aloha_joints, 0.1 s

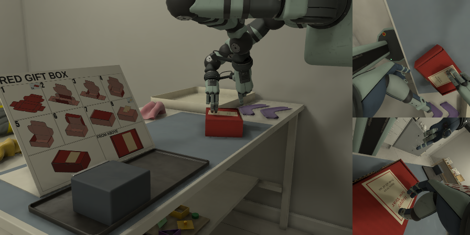R joints 95 1 27 55 -9 -60 -113, 513 -26 862, 0 0 -100, -58 81 1, 39, tips 13 14 104, 20 65 105, 5 65 105, -8 34 56. L joints 92 42 78 138 53 19 137, 369 36 958, 57 -71 -42, 46 -16 88, 61, tips 13 11 103, 13 -89 104, 5 -37 62, -8 -34 55. Torso joints 785. Base. Camera -219 1002 1123, 66 -72 -23, -74 -67 1
[1.609, 0.734, 1.360, 2.409, 0.930, 0.329, 2.395, 0.75, 0.013, 0.011, 0.103, 0.013, -0.089, 0.104, 0.005, -0.037, 0.062, -0.008, -0.034, 0.055, 1.653, 0.025, 0.476, 0.958, -0.160, -1.051, -1.964, 0.48, 0.013, 0.014, 0.104, 0.020, 0.065, 0.105, 0.005, 0.065, 0.105, -0.008, 0.034, 0.056, 0.785, 0.000, 0.000, 0.000]

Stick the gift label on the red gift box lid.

[1.609, 0.734, 1.360, 2.408, 0.929, 0.328, 2.394, 0.75, 0.013, 0.011, 0.103, 0.013, -0.089, 0.103, 0.005, -0.037, 0.062, -0.008, -0.034, 0.054, 1.629, 0.019, 0.472, 0.936, -0.162, -1.047, -1.968, 0.48, 0.013, 0.014, 0.104, 0.020, 0.065, 0.105, 0.005, 0.065, 0.106, -0.008, 0.034, 0.055, 0.785, 0.000, 0.000, 0.000]
